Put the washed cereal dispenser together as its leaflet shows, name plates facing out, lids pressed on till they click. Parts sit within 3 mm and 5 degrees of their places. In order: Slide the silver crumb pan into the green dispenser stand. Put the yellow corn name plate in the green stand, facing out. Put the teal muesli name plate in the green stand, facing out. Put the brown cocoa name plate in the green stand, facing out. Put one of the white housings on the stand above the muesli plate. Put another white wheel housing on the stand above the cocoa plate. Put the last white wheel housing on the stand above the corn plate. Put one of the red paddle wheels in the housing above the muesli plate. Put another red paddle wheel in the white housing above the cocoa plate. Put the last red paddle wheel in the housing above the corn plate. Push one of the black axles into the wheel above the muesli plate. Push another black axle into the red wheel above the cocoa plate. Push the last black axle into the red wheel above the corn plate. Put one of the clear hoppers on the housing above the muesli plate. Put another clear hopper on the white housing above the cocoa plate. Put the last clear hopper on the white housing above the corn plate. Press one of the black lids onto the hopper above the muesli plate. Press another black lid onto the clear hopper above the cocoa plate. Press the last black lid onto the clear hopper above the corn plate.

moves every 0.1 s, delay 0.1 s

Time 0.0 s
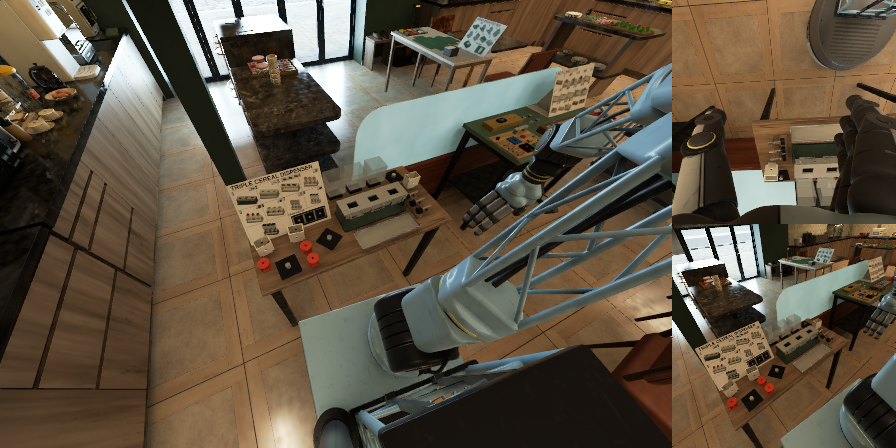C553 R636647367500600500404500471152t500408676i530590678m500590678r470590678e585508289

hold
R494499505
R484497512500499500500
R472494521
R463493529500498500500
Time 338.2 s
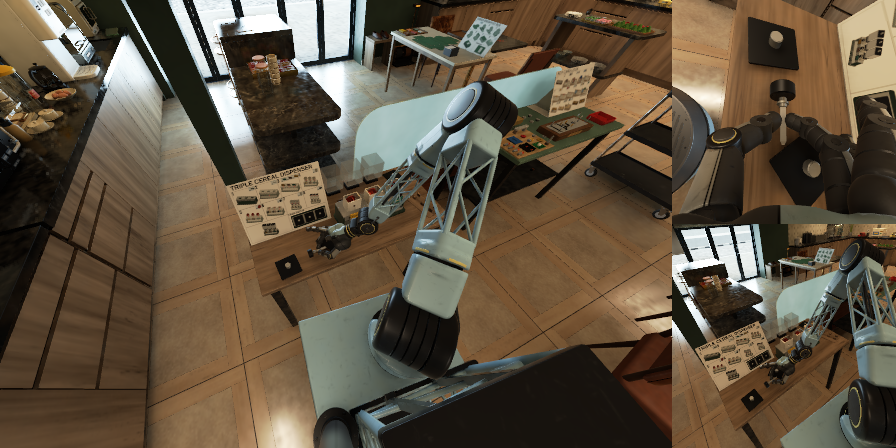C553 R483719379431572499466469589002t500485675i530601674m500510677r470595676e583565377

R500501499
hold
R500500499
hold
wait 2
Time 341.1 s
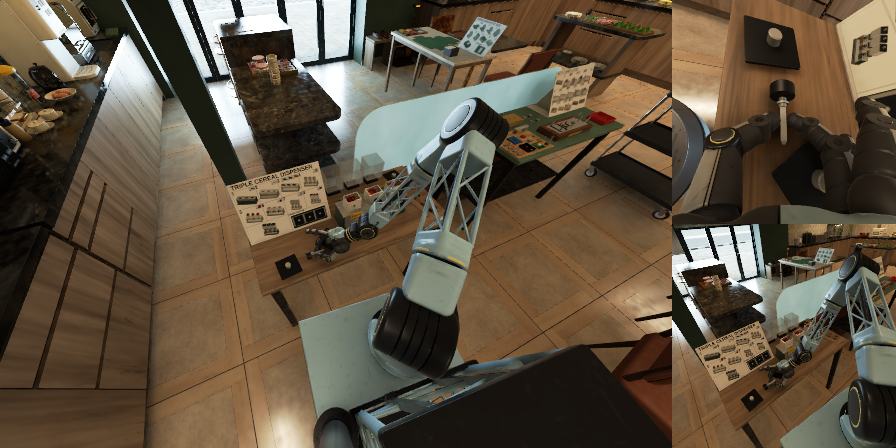C553 R481725379426568497469470590007t500483675i530600674m500513678r470595676e587576381

Rt500488501i500515490m500513500r500520489
Rt500492500i500518487m500509500r500518490
Rt500494501i500513490r500513491
Rt500495501i500509493r500511491
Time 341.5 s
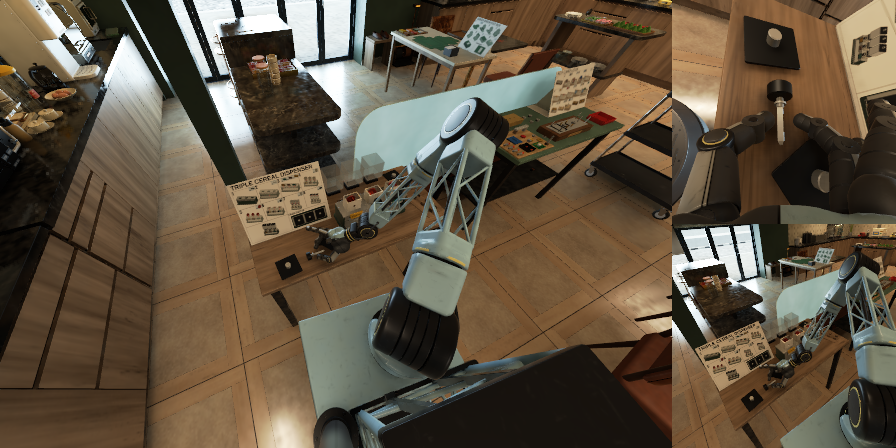C553 R481725379426567497469470590026t500475675i530615665m500524678r470612666e587576381

R500496500t500495501i500505496r500509493
R500488500t500494501
R500480500t500498501i500501499
R500477499t500501500e499477489
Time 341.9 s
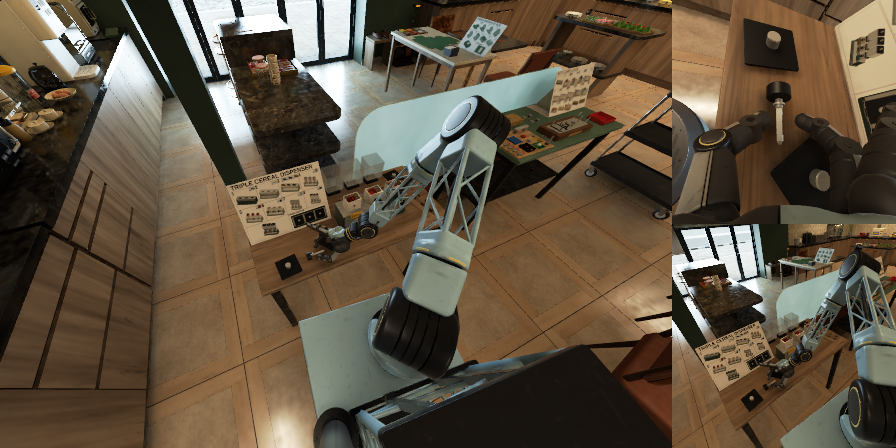C553 R481723379426568497469470590032t500470676i530624657m500525678r470624657e586574380

R500480499t500502500
R500486500t500502500
R499492500i500502498
R499497500r500500499
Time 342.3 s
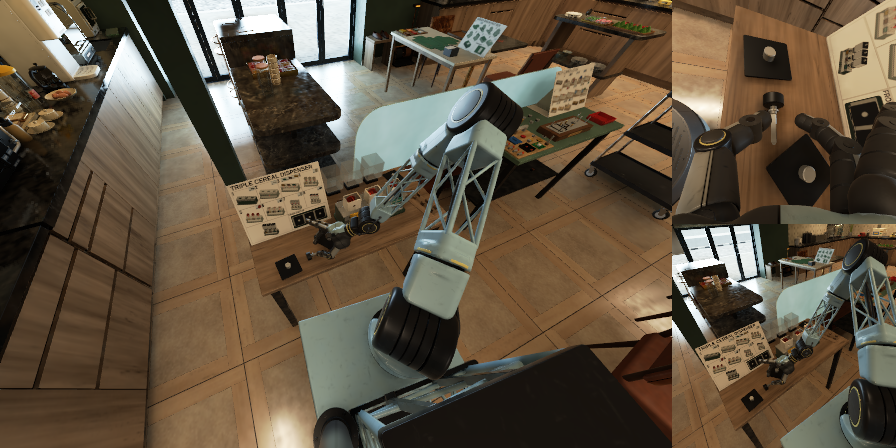C553 R481715379426568498469470590031t500471676i530623659m500525678r470624657e586565376

hold
Rr500501499
Rr500503497
Rr500503497
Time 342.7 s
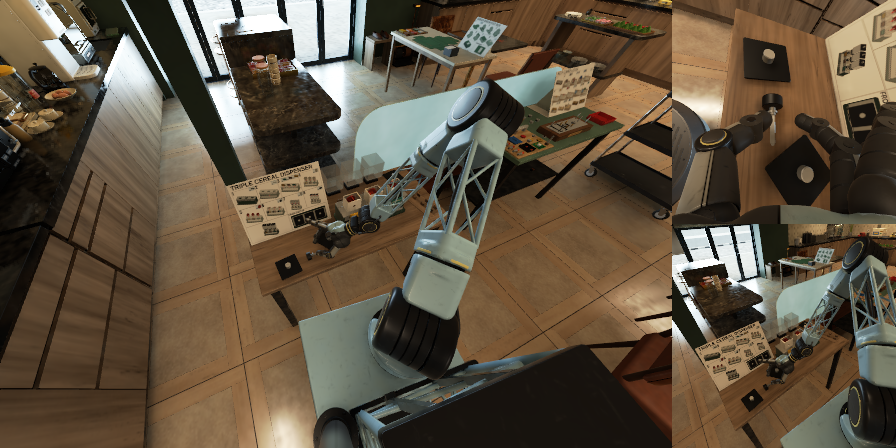C553 R481714379426568497469470590030t500472676i530623659m500525678r470621660e585564375

Rr500505496
Rr500503497
hold
Rr500504496
Rr500503497
Rt500497502i500501499m500504502
Rt500482506i500493505m500519505
Rt500458506i500485511m500536505r500503497
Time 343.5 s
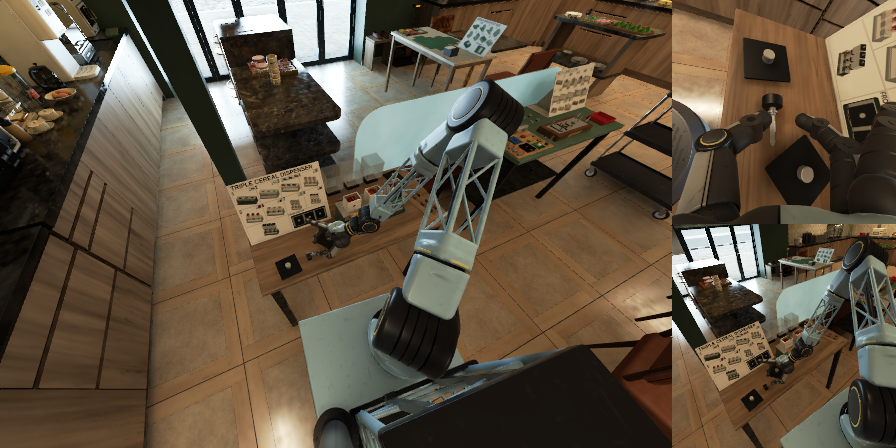C553 R481714379426568497469470590034t500470677i530622660m500528679r470620662e585564375

Rt500444500i500478514m500553500
Rt500452495i500483510m500548496r500503497
Rm500531494r500506494
Rt500486495i500500499
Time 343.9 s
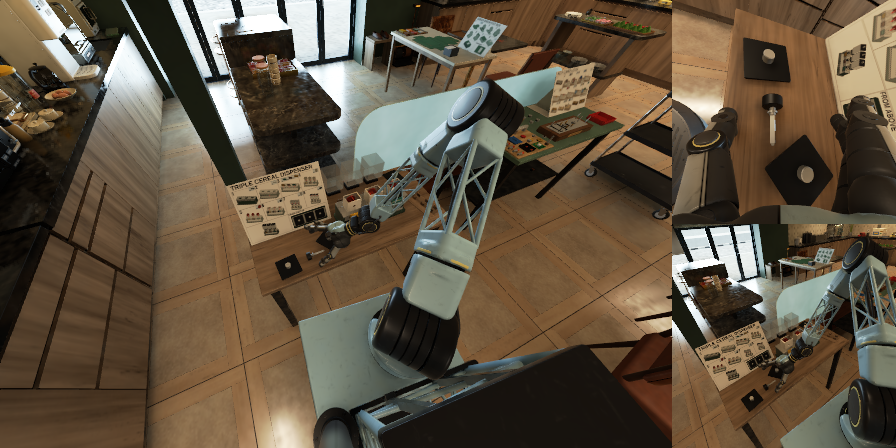C553 R481714379426568497469470590144t500417680i530593679m500584681r470618663e585564375

Rt500493497i500504497
Rt500497498i500506496
R499499499501500498500t500502499i500497498m500497500
R497498499502500494500t500506500i500494498m500493500
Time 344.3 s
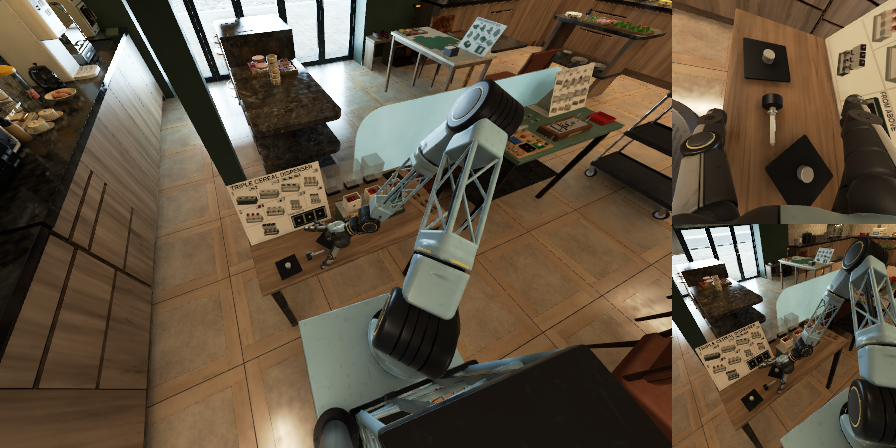C553 R481714379426568497469470590152t500409676i530590680m500591678r470619662e585564375

R496498498503500491500t500509500i500490498m500490500
R495498497503499489500t500510500i500493498m500490500
R495498497503499489500t500509500i500493499m500490500e457472497
R495498497503500489500t500508499i500492499m500490499e446468495
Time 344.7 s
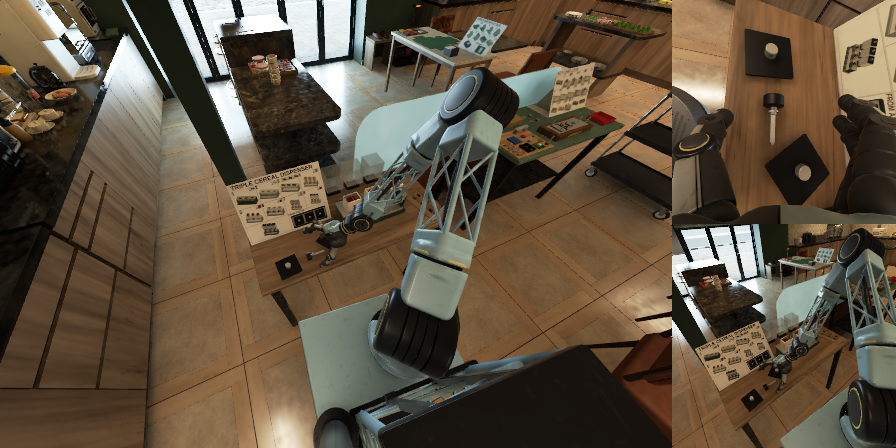C553 R479713378436577500465471589136t500419677i530579679m500578678r470619662e578558375

R496498497503500489500t500507499i500490499m500489499e439468492
R495498498503500489500t500506500i500490500m500489500e436469489
R495498498503500489500t500506500i500490500m500489500e437472487
R495498498503500489500t500507499i500489500m500489500e440475484
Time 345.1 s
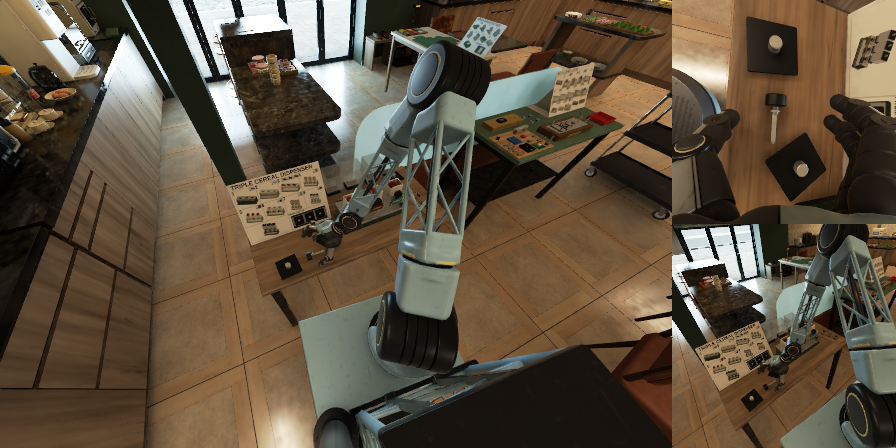C553 R478713377448585503461473588115t500427676i530567678m500565678r470619662e555546372

R495498498503500489500t500508500i500489500m500489500e443478482
R495499497503501489500t500509500i500488500m500489500e445481480
R496499498502501489500t500509500i500488500m500489500e446483479
R496499498502501489500t500509500i500488500m500488500e448486478
